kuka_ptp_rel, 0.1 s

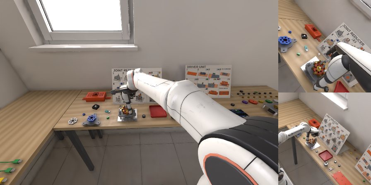R joints -20 -3 108 -10 42 -12, 584 212 117, 2 0 -100, 94 35 2, 94, tips 21 -11 177, 21 146 177, 9 62 105, -14 57 93, -30 55 84. Torso joints 280. Base. Camera 30 153 586, 83 -4 -56, -5 -100 0

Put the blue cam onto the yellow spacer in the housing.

GRIP(99.3)
